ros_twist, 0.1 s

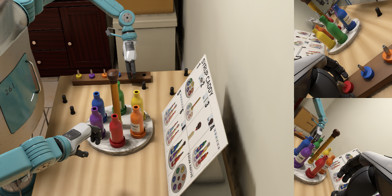R 422 -148 193, 16 38 -91, 38 83 41, 30, tips 15 24 124, 24 69 125, 6 69 125. L 383 423 38, 5 -2 -100, -37 93 -4, 37, tips 15 -22 124, 24 -74 126, 7 -74 125. Base. Camera 789 -874 1026, -20 74 -64, 97 23 -4

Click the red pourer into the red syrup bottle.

right_twist: {linear: {x: 0.000, y: 0.000, z: 0.000}, angular: {x: 0.00, y: 0.00, z: 0.00}}
right_gripper: {position: 0.030}
right_thumb: {thumb_x: 0.000, thumb_y: 0.000, thumb_z: 0.000}
right_index: {index_x: 0.000, index_y: 0.000, index_z: 0.000}
right_middle: {middle_x: 0.000, middle_y: 0.000, middle_z: 0.000}
left_twist: {linear: {x: 0.000, y: 0.000, z: 0.000}, angular: {x: 0.00, y: 0.00, z: 0.00}}
left_gripper: {position: 0.040}
left_thumb: {thumb_x: 0.000, thumb_y: -0.020, thumb_z: -0.002}
left_index: {index_x: -0.001, index_y: 0.017, index_z: -0.010}
left_middle: {middle_x: -0.002, middle_y: 0.019, middle_z: -0.001}
cmd_vel: {linear: {x: 0.000, y: 0.000}, angular: {z: 0.00}}
